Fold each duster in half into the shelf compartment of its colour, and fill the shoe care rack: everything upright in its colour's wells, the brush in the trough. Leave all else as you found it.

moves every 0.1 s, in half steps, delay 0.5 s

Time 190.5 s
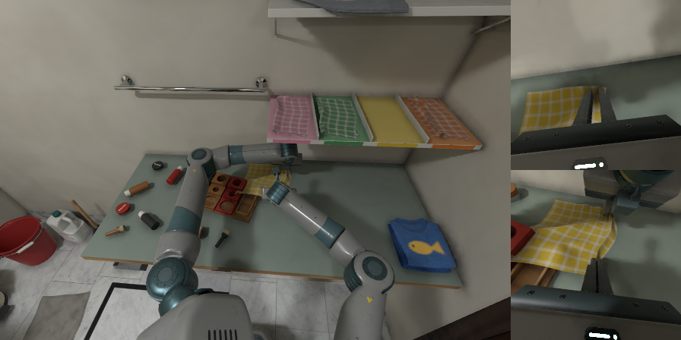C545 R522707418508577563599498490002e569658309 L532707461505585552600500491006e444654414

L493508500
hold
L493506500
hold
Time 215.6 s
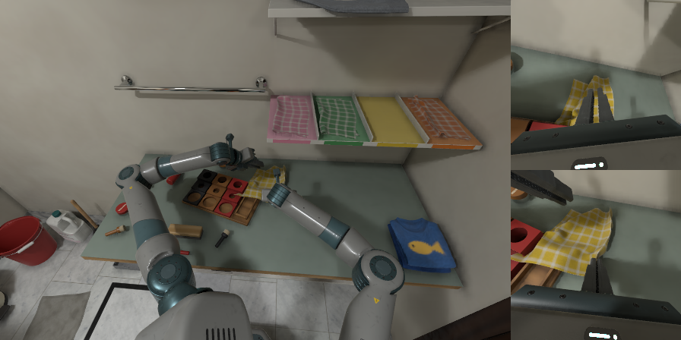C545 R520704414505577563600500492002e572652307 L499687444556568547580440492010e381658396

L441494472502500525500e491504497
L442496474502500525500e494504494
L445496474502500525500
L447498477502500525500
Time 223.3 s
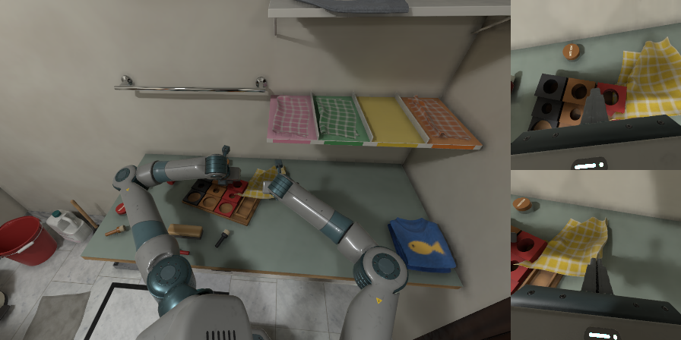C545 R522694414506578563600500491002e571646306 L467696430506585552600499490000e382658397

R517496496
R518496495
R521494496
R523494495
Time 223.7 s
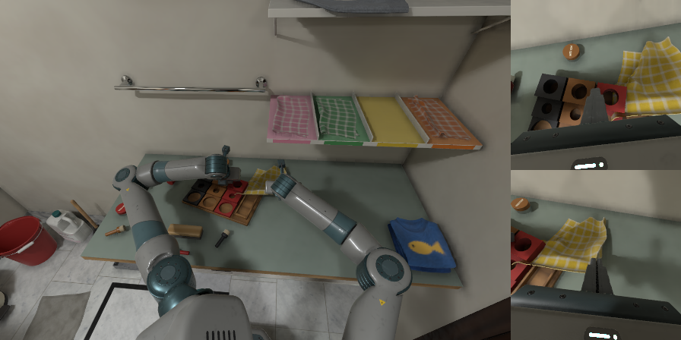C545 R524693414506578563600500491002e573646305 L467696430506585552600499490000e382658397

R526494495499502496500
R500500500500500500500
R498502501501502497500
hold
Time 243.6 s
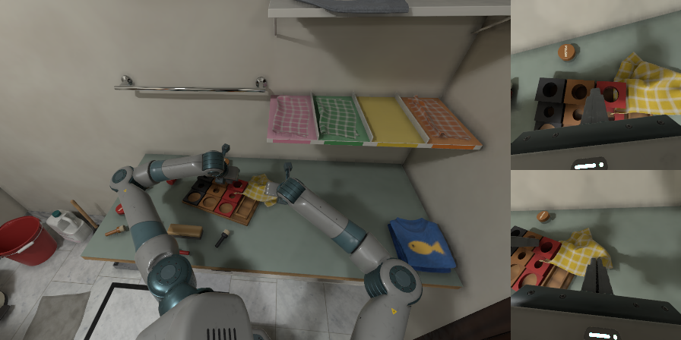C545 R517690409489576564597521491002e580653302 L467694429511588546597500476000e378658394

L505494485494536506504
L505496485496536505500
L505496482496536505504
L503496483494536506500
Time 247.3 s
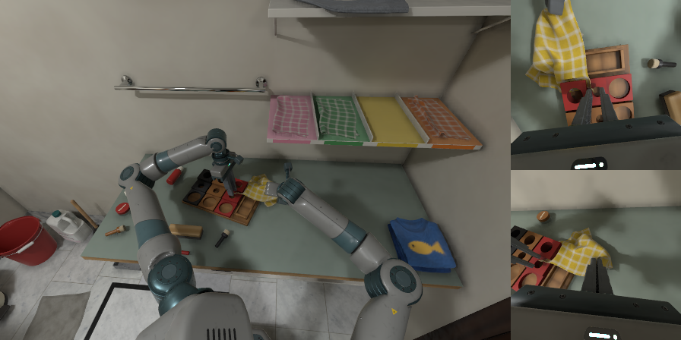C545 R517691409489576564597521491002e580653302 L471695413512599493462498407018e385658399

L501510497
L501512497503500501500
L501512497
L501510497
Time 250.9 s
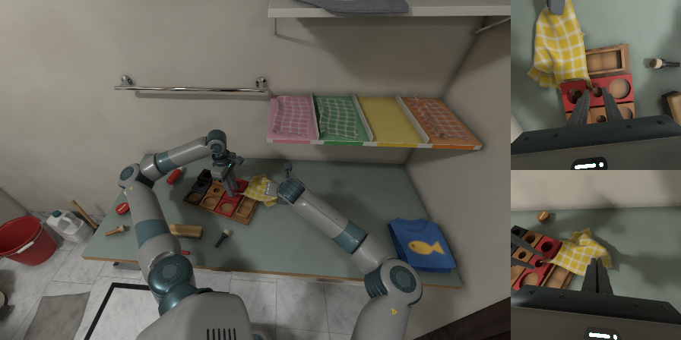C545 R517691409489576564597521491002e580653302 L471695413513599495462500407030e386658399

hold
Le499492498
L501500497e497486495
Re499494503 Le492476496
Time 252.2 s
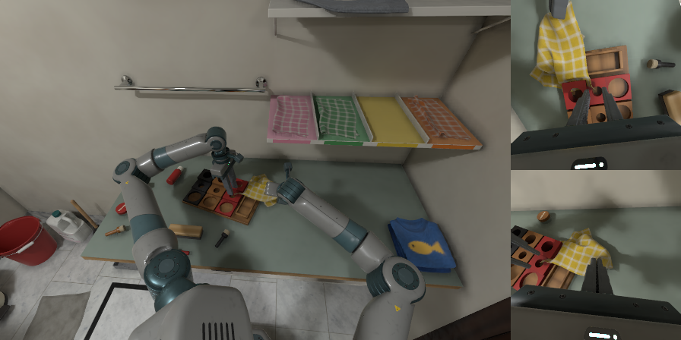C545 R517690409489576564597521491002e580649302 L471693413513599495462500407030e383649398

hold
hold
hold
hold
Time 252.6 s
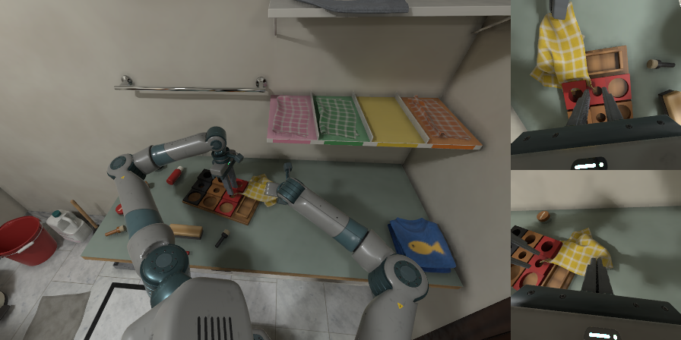C545 R517691409489576564597521491002e580647301 L471693413513599495462500407030e382644397

R498498497 L502494503
R498500497 L507492510500504500503
R495502496 L513488520501508502500
R495506496 L520486530501510502500
R494508494e496506505 L525482538501512502500e540498524
R496510493499500498500 L529482543501514502504
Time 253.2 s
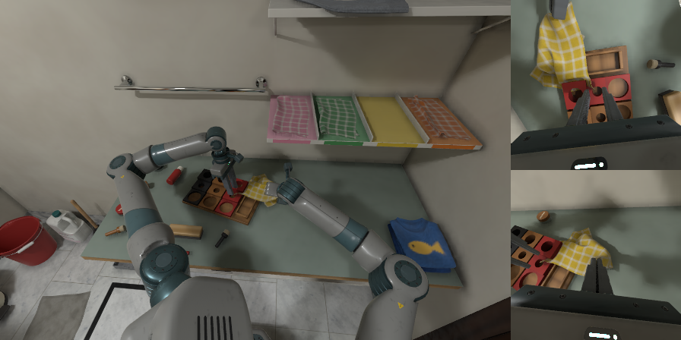C545 R517691409489576564597521491002e580647301 L471693413513599495462500407030e382644397

R496510493 L531484547501516502500
R494512494 L534490547502516503500
R494510494 L535498546504516502500
R495508496 L537504545504516502503
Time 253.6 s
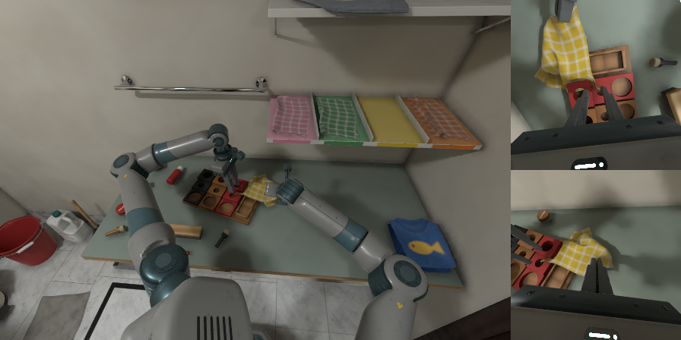C545 R517692409489576564597521491002e580648302 L474691417512599494458500409033e387645400

R497508495 L540506546503516501500
R494510494 L540506546503516501500
R494510494e497510502 L540506546504516502500e558500522
R494508494e497506502 L540506546504516502503
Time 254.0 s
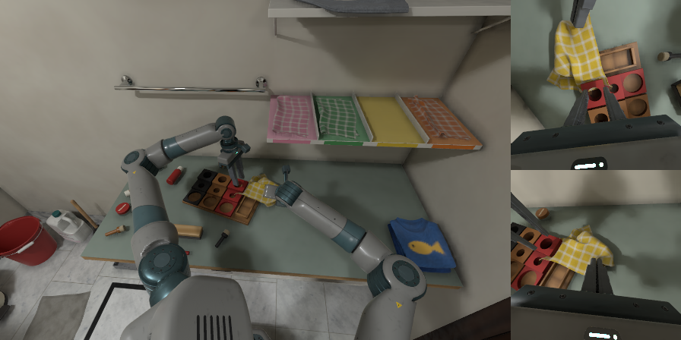C545 R516694408490576564597521491002e580649302 L479689426510599493450499413037e396645405

R495508496 L539504544504516502500
R495510496 L537506542503516501500
R495512496 L531516537503514501500
R494512494 L526528528503510501500
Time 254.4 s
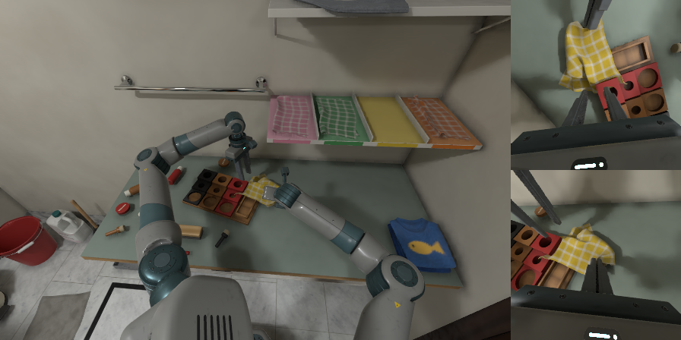C545 R515696408490576564597521491002e580650302 L486691434509599493442500419040e405646408

R494512494 L519538518
R494510494 L515542509
R495508496 L509536503
R496506498 L506526501
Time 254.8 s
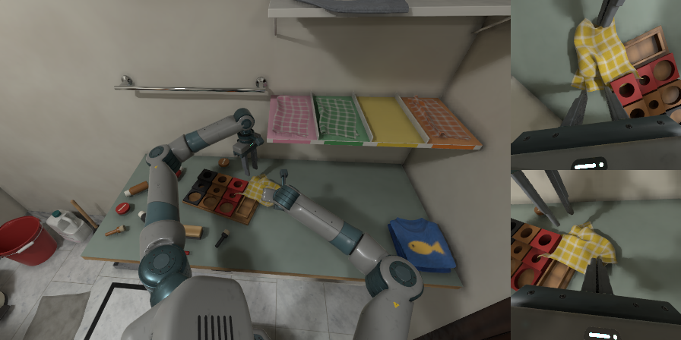C545 R514698407490576564597521491002e579651302 L493692442507600494434500425043e414646411

R498502497
L502504499
hold
hold
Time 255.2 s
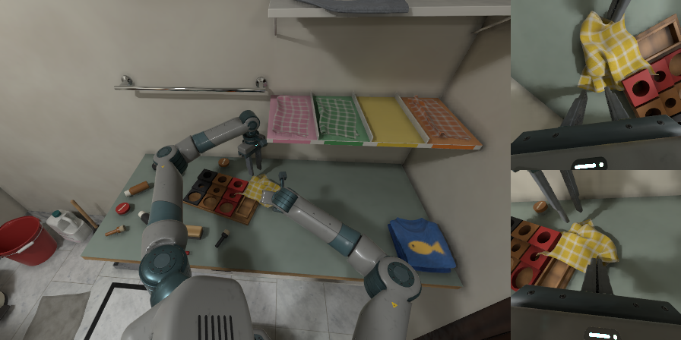C545 R513700407490576564597521491002e579653302 L496699446506600494432500427043e417648412

hold
hold
hold
hold
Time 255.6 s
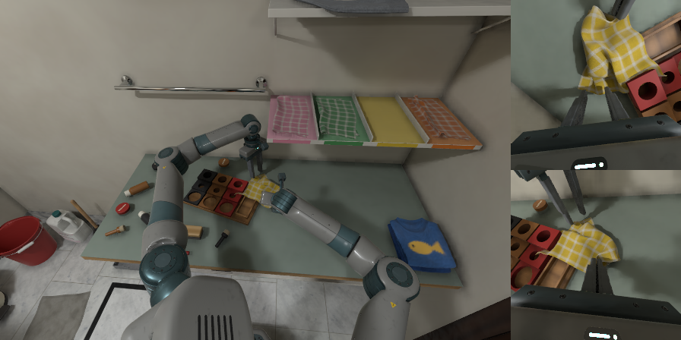C545 R513701407490576564597521491002e579653302 L497702446506600494432500427043e417649412

R501496497
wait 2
L501500497
L501504497
L501510497
L503514498
L503516498498500501500
L503516498
L503512498
L502508499
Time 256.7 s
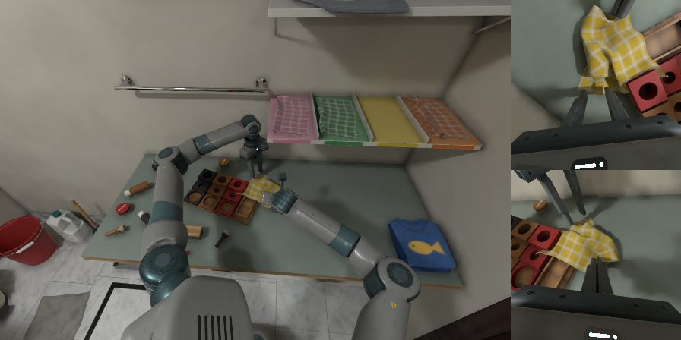C545 R513701407490576564597521491002e579653302 L497702446506600494432500427043e417650412

hold
L501500497
hold
hold
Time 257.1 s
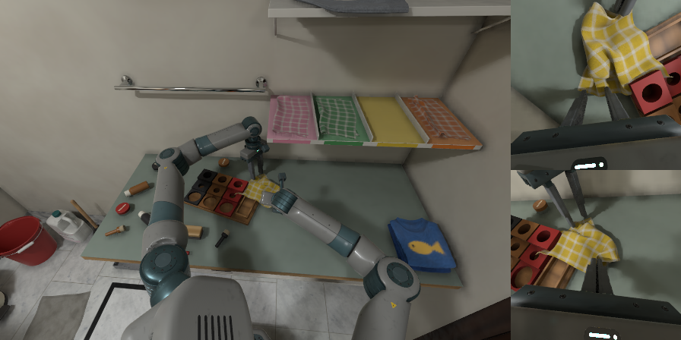C545 R513701407490576564597521491002e579653302 L497706446506600493432499427043e418651412

hold
hold
L499500498
L499502498
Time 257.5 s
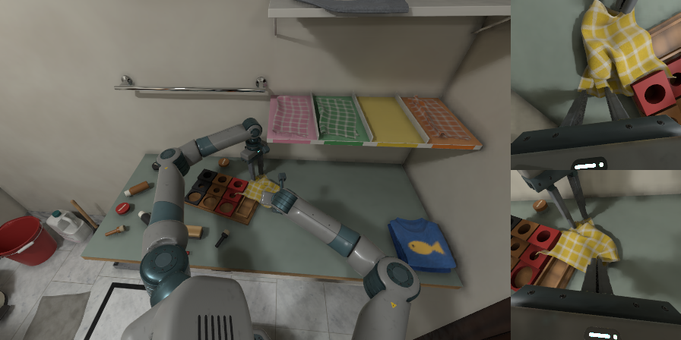C545 R513701407490576564597521491002e579653302 L498707446506600493432499427043e418651412

L499504498
L501504497
L499504496
L499504496500500500503
L498504497500500500503
L497504495500500500490
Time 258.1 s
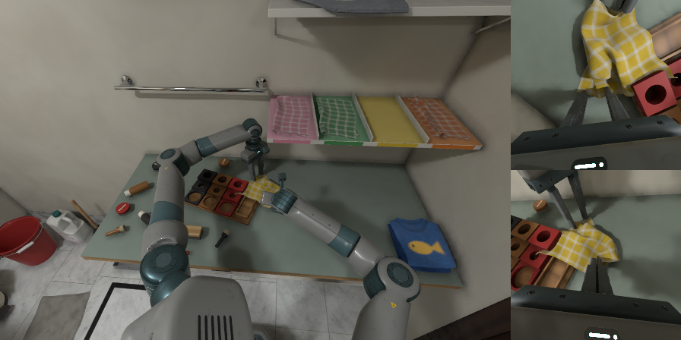C545 R513701407490576564597521491002e579653302 L498707446506600493432499427043e418651412

hold
L497504495500500500497
L497504495
L497504495502500499494
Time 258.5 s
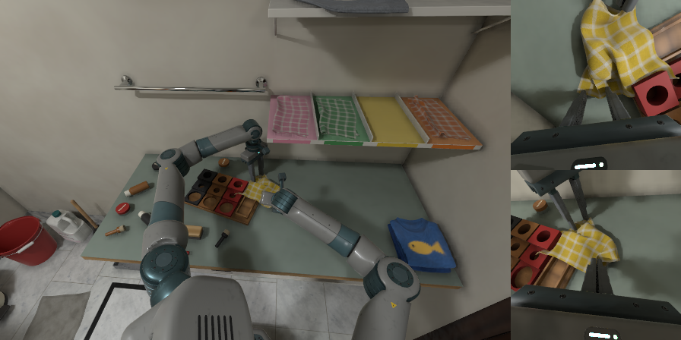C545 R513701407490576564597521491002e579653302 L498708446506600494432499427045e418651412

L496504493
L496502493502500499492
L496504493
L496502493499500498493
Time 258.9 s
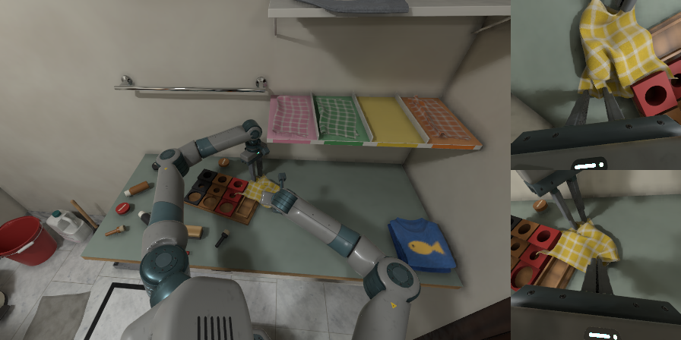C545 R513701407490576564597521491002e579653302 L497708446506600493432499427033e418651412

L495504492
L495504492500500500495
L493502490
L495502492500500500495
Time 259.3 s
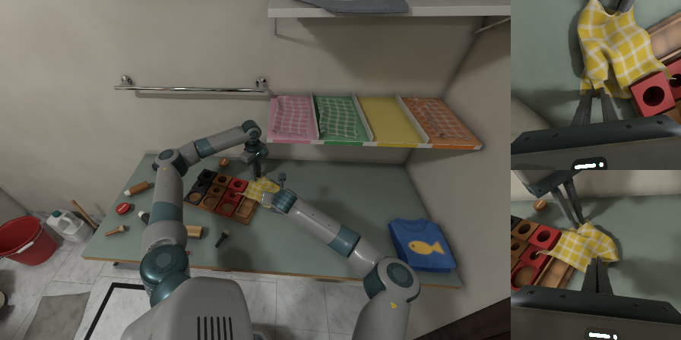C545 R513701407490576564597521491002e579653302 L496708445506600494432500427019e416651412

L495504492
L495504492
hold
L496502493
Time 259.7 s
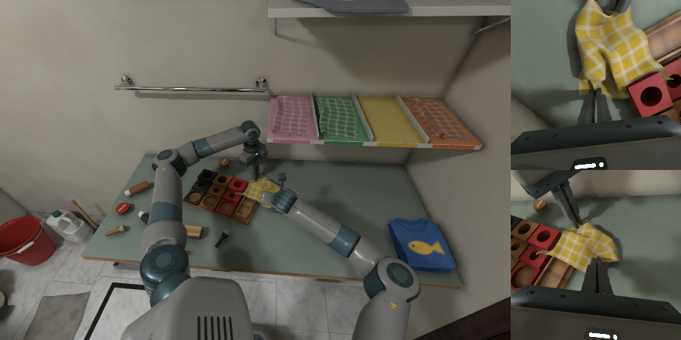C545 R513701407490576564597521491002e579653302 L496708444506600494432500427005e415651411

hold
hold
L498496497500500500500
hold
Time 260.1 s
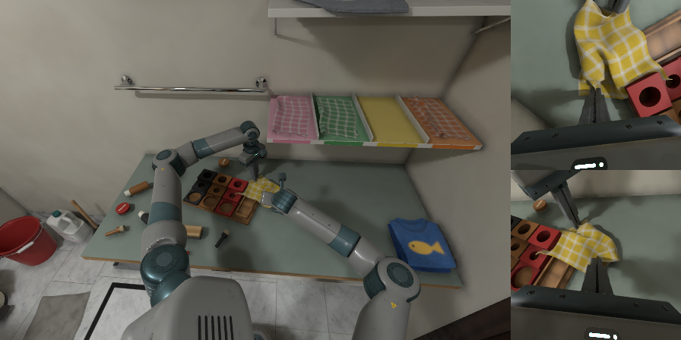C545 R513701407490576564597521491002e579653302 L495708443507600494432500427002e414651411

L498496497
hold
hold
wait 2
L499496498
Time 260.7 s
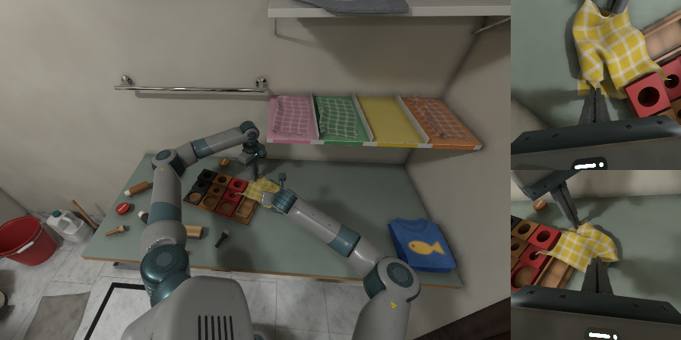C545 R513701407490576564597521491002e579653302 L495708443507600494432500427002e414651411

L498492497
L498488497
L498486497502500499500
L498484497
L495484496503500501500
L495482496
L497484495503500501500
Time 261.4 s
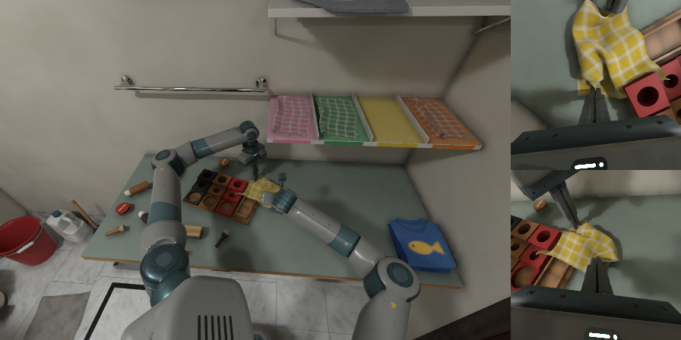C545 R513701407490576564597521491002e579653302 L495708443507600494432500427002e414651411

L497484495502502499500
L498484494
L498482497502500499500
L498482497503500498500
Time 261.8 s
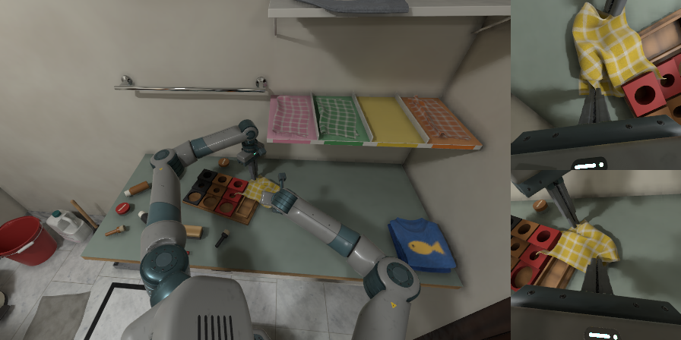C545 R513701407490576564597521491002e579653302 L494705443507600495432501427002e413650411

L498482497
L497482495
L497482495502500499500
L497484495
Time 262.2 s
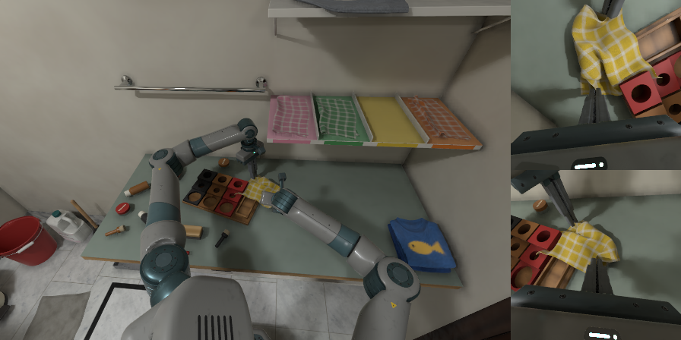C545 R513701407490576564597521491002e579653302 L494703442507600496431502427002e412650411

L496484493503500501500
L496484493503500501500
L496482493
L497482495503500498500
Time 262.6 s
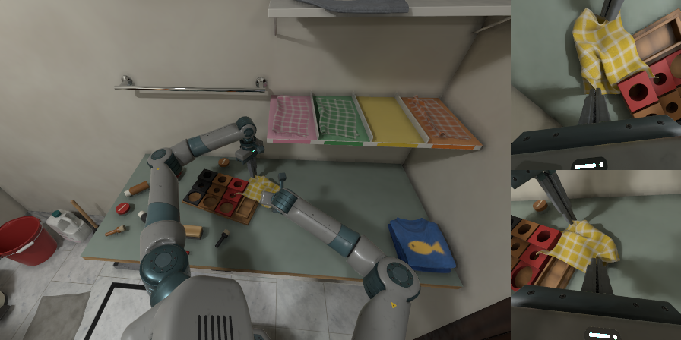C545 R513701407490576564597521491002e579653302 L493700442508600497431503427002e411649410

L497484495
L496486493503500498500
L497486492503500498500
L497486492
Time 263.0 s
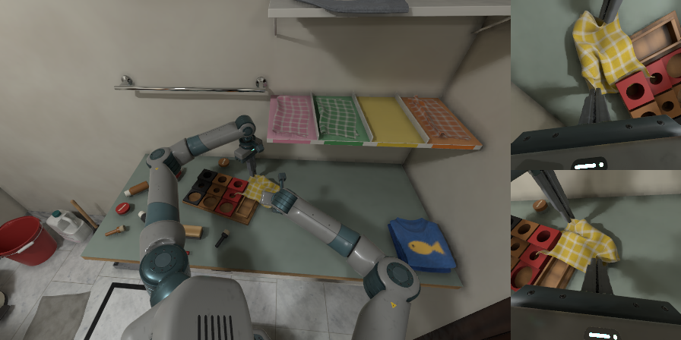C545 R513701407490576564597521491002e579653302 L493698441508600499431504427002e410648410

L497484492503500498500
L496484491
L496484491503500498500
L495484492
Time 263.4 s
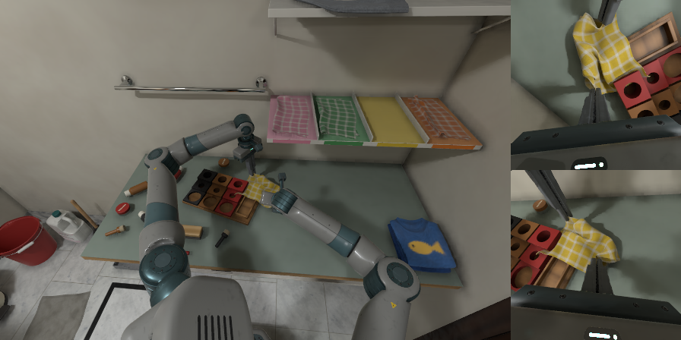C545 R513701407490576564597521491002e579653302 L492696441509600500431506428002e409648410

L495486492503500498500
L496486491
L497486492503500498500
L497484492
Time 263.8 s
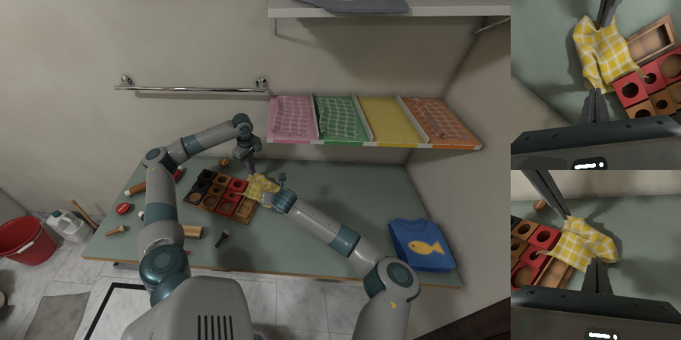C545 R513701407490576564597521491002e579653302 L492694440510599502431508428002e407647409

L497484492503500498500
L496486491
L496486491503500498500
L496486491
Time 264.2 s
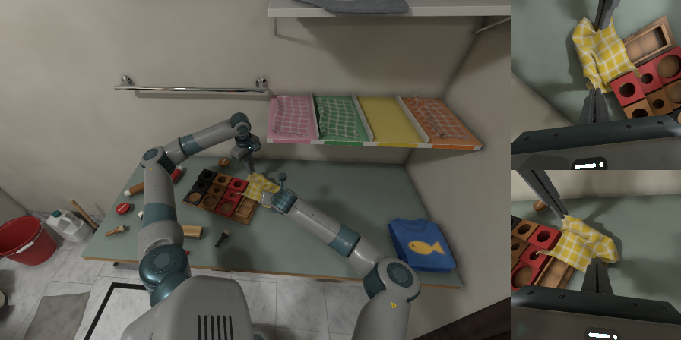C545 R513701407490576564597521491002e579653302 L491692439511599504432510428002e406647409

L496486491503500498500
L495486489503500498500
L495486489
L495488489503500498500
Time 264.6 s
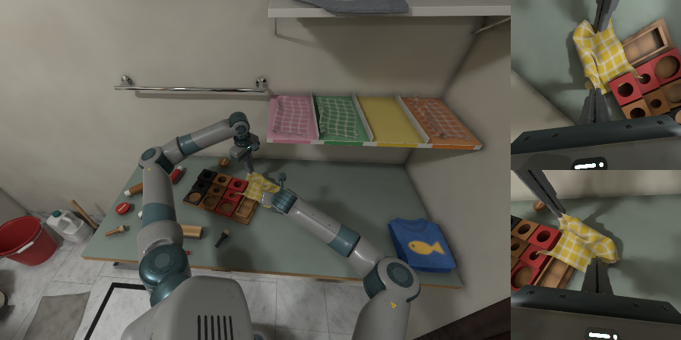C545 R513701407490576564597521491002e579653302 L490689438512599505432512428002e404646408

L495488489
L495490489503500498500
L494488487
L494488487503500498500
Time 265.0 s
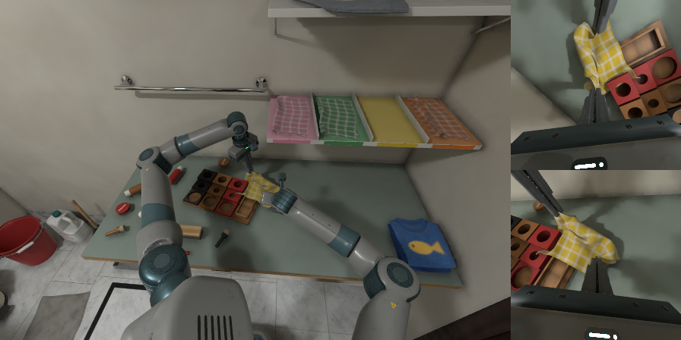C545 R513701407490576564597521491002e579653302 L489688437513599507432514428002e403646407

L494488487
L494488487503500498500
L495488489
L495488489503500498500
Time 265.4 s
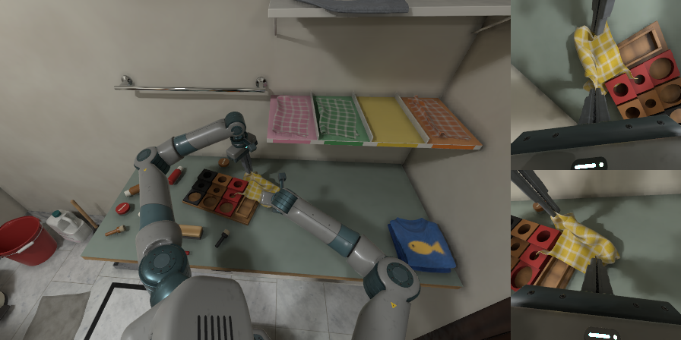C545 R513701407490576564597521491002e579653302 L489686435514599508432516428002e401645407

L495490489
L495490489
L495490489502500499500
L496492491
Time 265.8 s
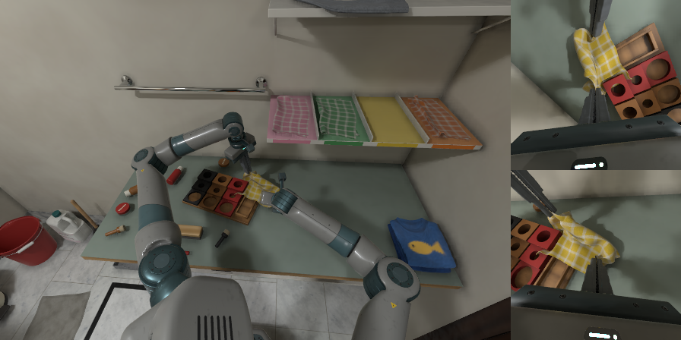C545 R513701407490576564597521491002e579653302 L488684433515598510432518429002e399645406

L497494492
L499496496502500499500
hold
hold
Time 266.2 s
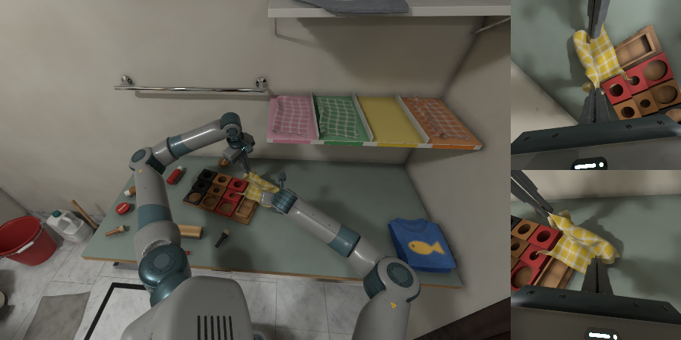C545 R513701407490576564597521491002e579653302 L487683432516598511432519429002e398644405

hold
L501496497
L501494497
L501492497
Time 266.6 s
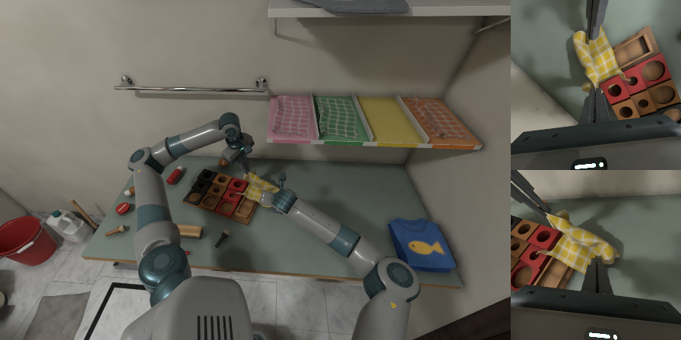C545 R513701407490576564597521491002e579653302 L487683431517598512433520429002e397644405

L501492497502500499500
L499492496
L499490496
L499490496502500499500
L501490497
L501490497
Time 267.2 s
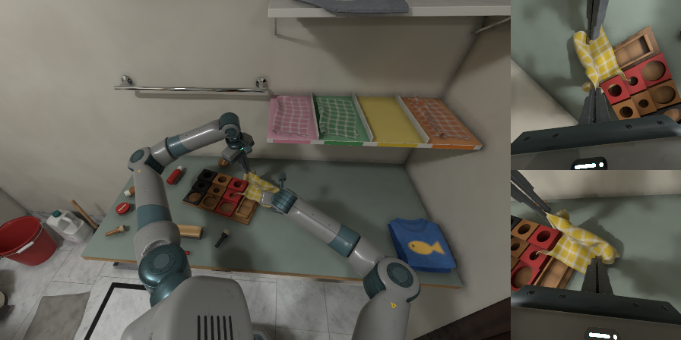C545 R513701407490576564597521491002e579653302 L487682431517598512433520429002e397644405

L501490497502500499500
L501490497
L501490497
L501488497502500499500
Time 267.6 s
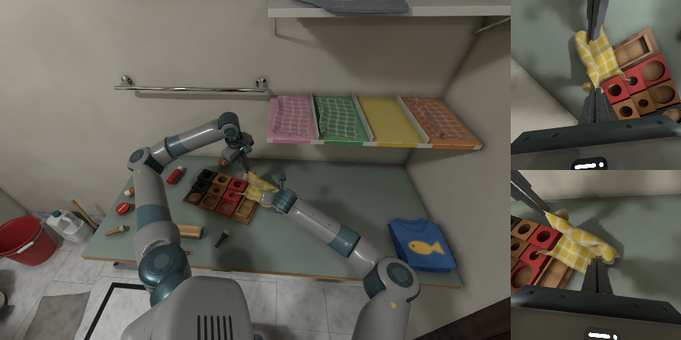C545 R513701407490576564597521491002e579653302 L487681431517598513433521429002e397644405

L501498497500500500500
hold
hold
hold
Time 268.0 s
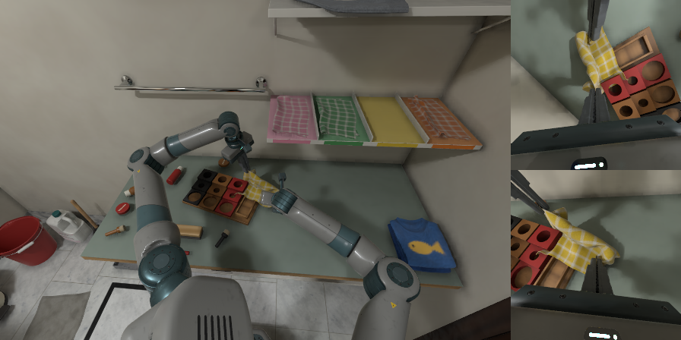C545 R513701407490576564597521491002e579653302 L487680431518598513433522429002e397644405

hold
hold
R497494495 L501496497502500499500
R490488492501498502500
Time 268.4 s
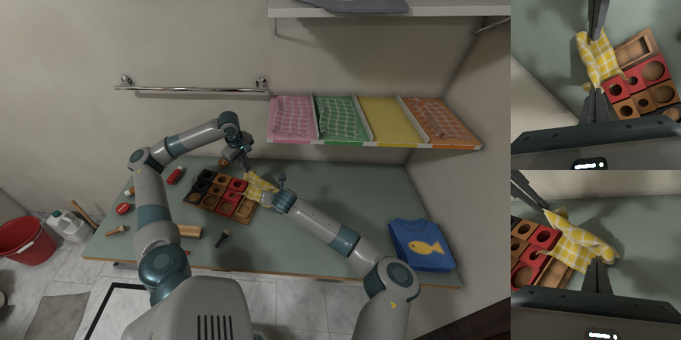C545 R513701407490576564597521491002e579653302 L487680431518598513433522429002e397644405

R482478488
R477470484501496504500
R470468479501494504500
R461468478500494507500
R452476481500492507500
R443484487500492507500
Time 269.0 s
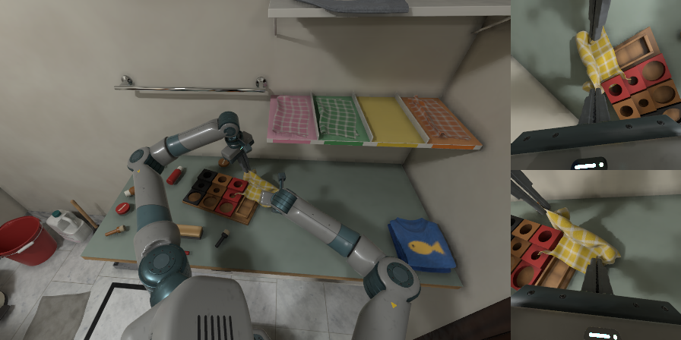C545 R512700406489576564597521492002e579653302 L487680431518597514433522429002e397644405

R441494491499492506500
R440496492499494506500
R438496493499494506500e470500520
R439498495500494507500
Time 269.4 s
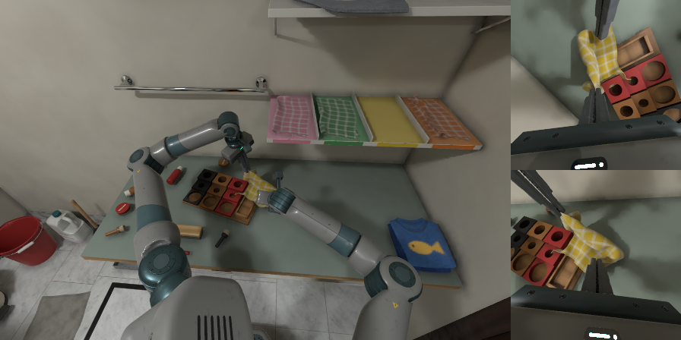C545 R506695403484575564597525495002e579652302 L487680431518597514433522429002e397644405

R446506497499494506500
R454518499
R467528500499496503500
R477534501501498502500
